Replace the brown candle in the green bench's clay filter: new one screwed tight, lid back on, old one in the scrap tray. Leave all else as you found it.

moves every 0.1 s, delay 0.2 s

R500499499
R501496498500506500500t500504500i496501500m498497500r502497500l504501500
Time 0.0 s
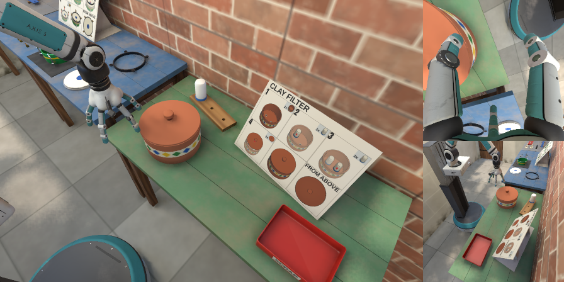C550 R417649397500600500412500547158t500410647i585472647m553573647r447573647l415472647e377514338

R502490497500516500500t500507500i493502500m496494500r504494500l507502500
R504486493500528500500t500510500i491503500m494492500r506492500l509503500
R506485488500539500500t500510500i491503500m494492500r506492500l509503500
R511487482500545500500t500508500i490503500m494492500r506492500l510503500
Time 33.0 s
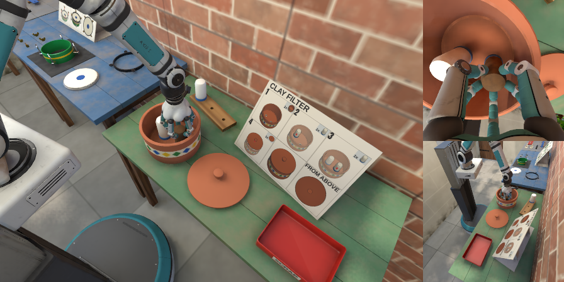C550 R470669403500600500534500406044t500471646i528491646m518524646r482524646l472491646e424523367

R499499499500448501500
R499499498500447501500
R499500498501447500500
R500500498500448500500
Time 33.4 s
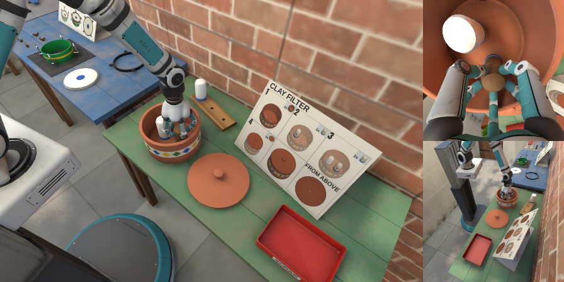C550 R470669403500600499591500458044t500471646i528491646m518524646r482525646l472491646e424523367

R500500499500448501500
R500500499500448501500
R500500499500448500500r522472479
R500500499500448500500
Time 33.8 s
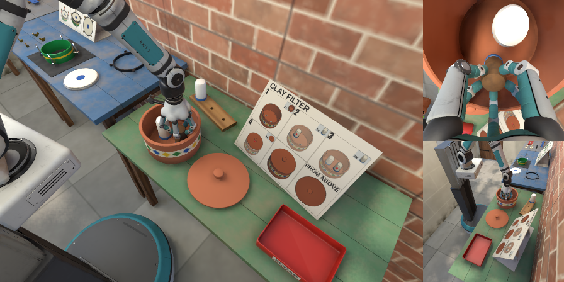C550 R470669403500600500593500536044t500471646i528491646m518524646r482524646l472491646e424523367

R500500499500448500500
R500500500500448500500
R500500500500447500500
R500500500500447500500
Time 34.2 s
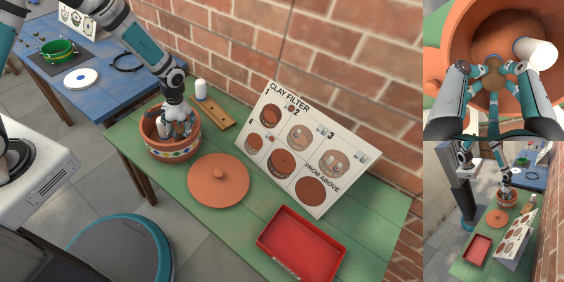C550 R470669403500600500541500591044t500471646i528491646m518524646r483525646l472491646e424523367

R501500500500448500500
R501500500500448500500
R500500500500448500500
R500500500500448500500
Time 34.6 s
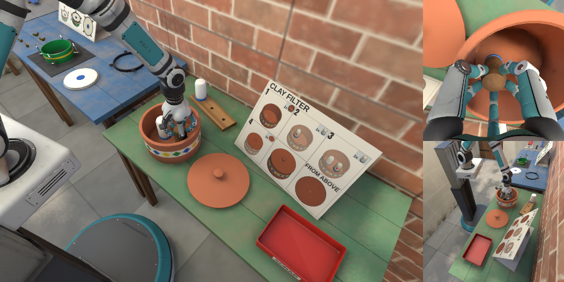C550 R470669403500600500464500593044t500471646i528491646m518524646r483525646l472491646e424523367

R501500500500448500500
R501500500500448500500t500515493i478507489m486481489r514482489l521507490
R500500500500447499500t500503499i496501499m497496499r503496499l504501499
R500500500500450499500t500499500i500499500m500500501r499500500l500499500
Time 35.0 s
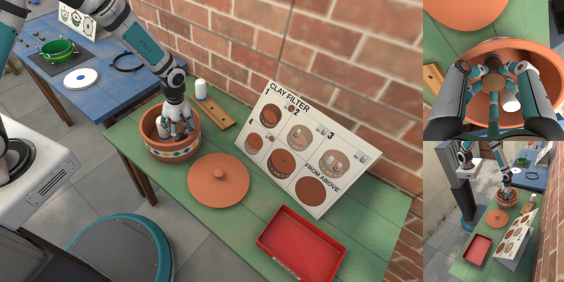C550 R470669403499600500408499540044t500471646i528491646m518524646r483525646l472491645e425523367

R500500500500460500500i500500499m500500499l499500500
R500500500500476500500t500500499i500500499m500500499r500500499
R500500500500500500500t500499499m500500499r500500499l499500499
R500500500501522500500t500496500i503498500m502502500r498503500l497499500
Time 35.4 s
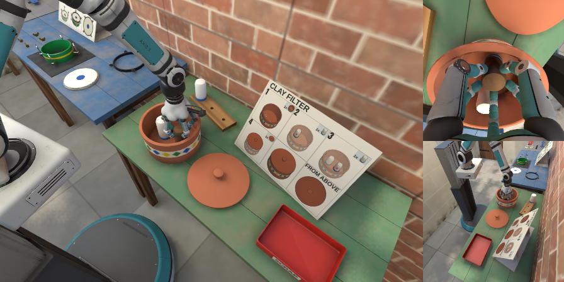C550 R470669403500600499405500470048t500469646i531491647m519526647r481526646l470490646e424523367

R500500500501539500500t500494500i505498500m502504500r496504500l494498500
R499500499500549500500t500495501i506498501m502505500r496504501l495498501
R499499499500552500500i503499501m501503500
R499499499500552499500i501500500m500501500r499501500
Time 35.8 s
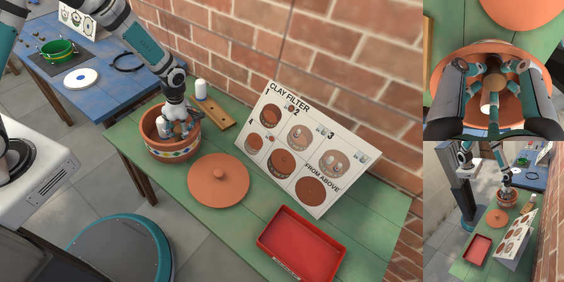C550 R470669403499600500400499495054t500465646i533489646m522528646r480529646l468490646e425523367

R500499499499552499500
R500500499500552500500
R500500499500552500500
R500500499500552500500
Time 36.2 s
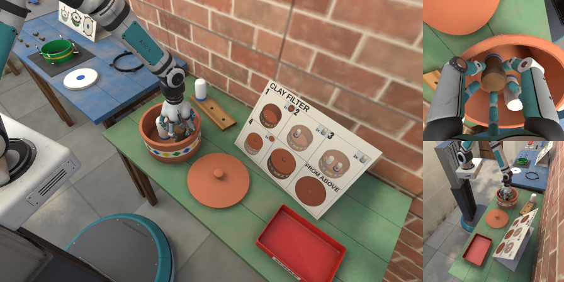C550 R470669403500600499426500567060t500462647i536488647m522531646r478531646l465489647e424523367

R499499500500552500500
R499499499500552500500
R499499499500552500500
R500500499500552500500l498498500
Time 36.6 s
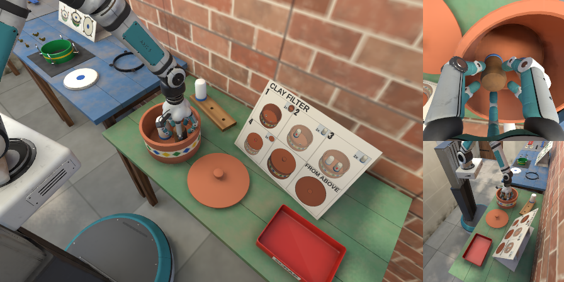C550 R470669404500600500496500600060t500462647i536489646m522531646r478531646l466490646e424523367

R500500499500552500500
R500500499500552500500
R500499499501552500500
R500499498500552500500
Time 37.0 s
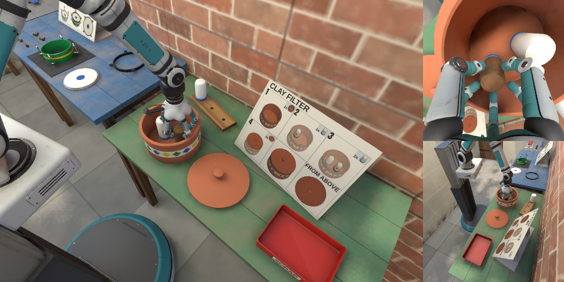C550 R470669404500600499568501574060t500462647i536489646m522531646r478531646l465489646e424523367

R500499498500552500500
R501499498500553500500r497501501
R501499498500553500500r497502501
R500499498500552500500
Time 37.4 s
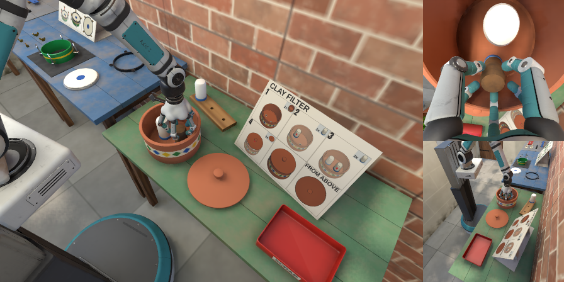C550 R470669404500600500600500504058t500462647i536489646m522531646r480529646l464488646e424523367

R499499499500552500500r497503501
R499499500500552499500r499501500
R500499500500552499500
R500500499500552500500r501499500
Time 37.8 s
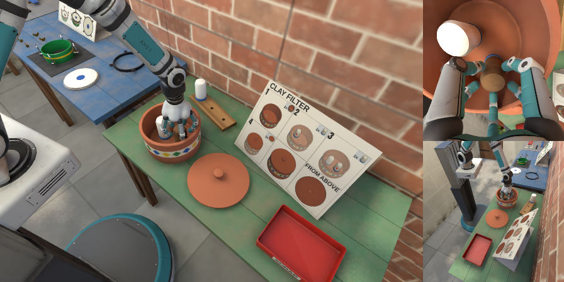C550 R470669403499600499572500431059t500462647i536489646m522530646r477531647l464488646e424523367

R500500498501550500500t500502500i499500500m499501501l501501500
R500500498501542500500t500505500i496501500m498498500r503496500l504502500
R500499499500531500500m498497500r503496500
R500499500500517500500t500505500i496501500m497496500r503496500l504501500
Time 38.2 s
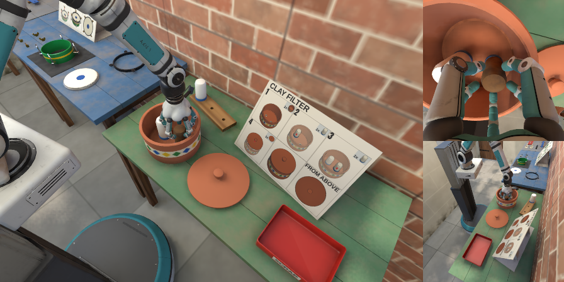C550 R470669403500600500504500400058t500463647i536489646m521528646r478531647l464488646e424523367

Rt500505500i496501500m497497500r503496500l504501500
Rt500505500i496501500m500501500r500499500l504501500
Rt500499500i496501500l501500500
R499500499500498500500t500505498i495502498m495494497r505494497l506502498
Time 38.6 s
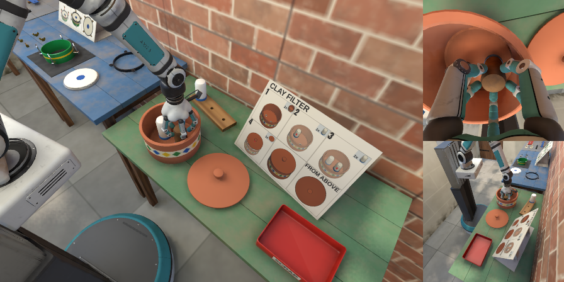C550 R470669403500600500474500403049t500468647i531490646m520526647r480527647l468490646e425523367

R499500499500488500500t500515493i481506491m486481490r514481490l519506491
R499500499500476500500t500525487i469510482m480472482r520472481l531510482
R499499499500463500500t500527485i466511478m478470478r522470478l534511478
R499499499500453500500i467511479m479471479l533511480
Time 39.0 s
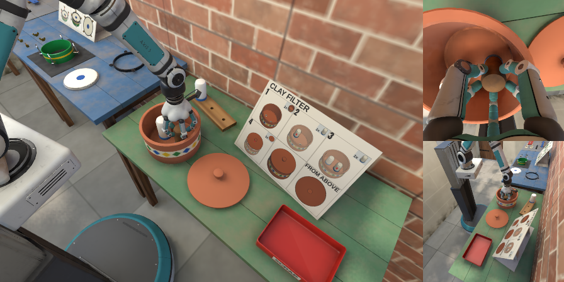C550 R470669403500600500481500402047t500470646i529491646m519526646r481526646l470490646e424523367

R499500499500449500500t500526486
R499500499500448500500
R499500498500447500500
R499500498500447501500
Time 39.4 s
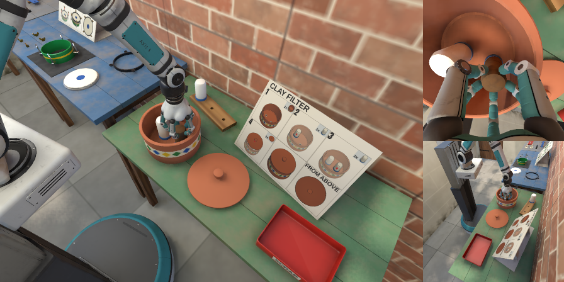C550 R470669403500600500545500411045t500471646i528491646m518525646r482525646l472491646e424523367

R500500498500448501500
R500500498500448500500
R499500498500448500500
R500500498500448501500
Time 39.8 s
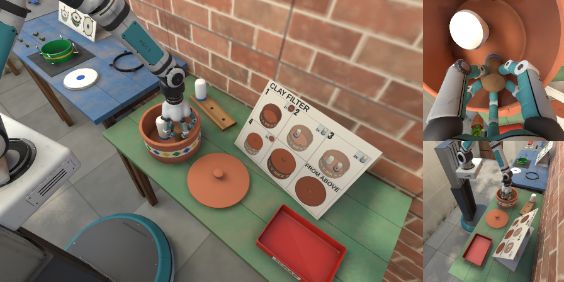C550 R470669403500600500595500470045t500471646i528491646m518525646r482525646l472491646e424523367

R500500498500448501500
R499499497500448500500
R499499497500448500500
R500499498500448500500
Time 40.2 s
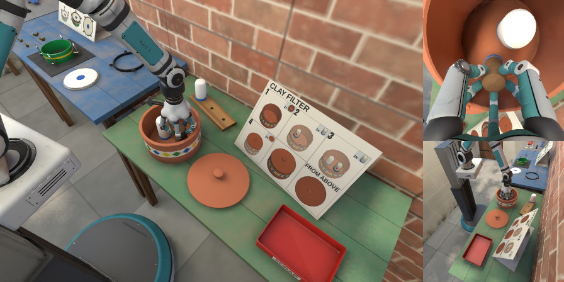C550 R470669403500600500589500546045t500471646i528491646m518525646r482525646l472491646e424523367

R500500498500448500500
R500500498499447500500
R501500498499447500500
R501500498500448501500
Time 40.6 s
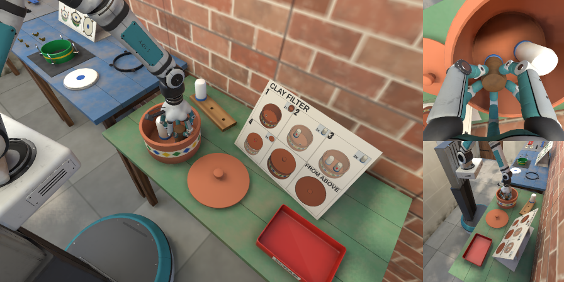C550 R470669403500600501530499595045t500471646i528491646m518525646r482525646l472491645e424522366

R500500498500448500500
R500500499500448500500
R500501499499448500500
R500501499499448500500
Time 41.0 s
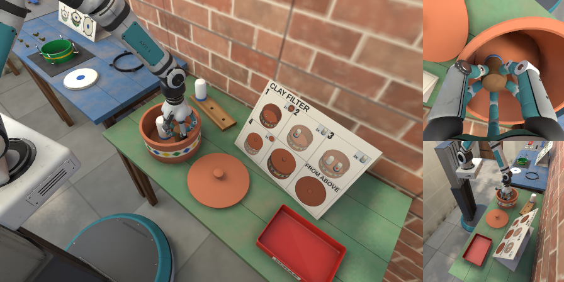C550 R470669403500600500453500588045t500471646i528491646m518525646r482525646l472491645e424522366

R500501499500447500500t500520490i473508484m482475484r517475484l526509485
R500501499500447500500t500508497i489503496m493490496r507490496l511504496
R500501499500449500500t500499500i500501500m500500501r500500501l500500501
R500501499500456500500i501500500m501500500r500501500l499500500
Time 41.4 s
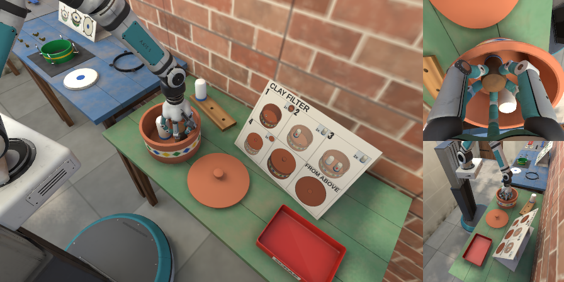C550 R470669403500600500404500528045t500471646i528491646m518525646r482525646l472491645e424523367

R500502499500467500500m500500499
R500502499500490500500t500500499i500500499m500500499r500500499
R500501499500514500500t500498500i502499500m502501500r500502500l499500500
R500501499500534499500t500494500i505498500m503504500r498504500l496499500
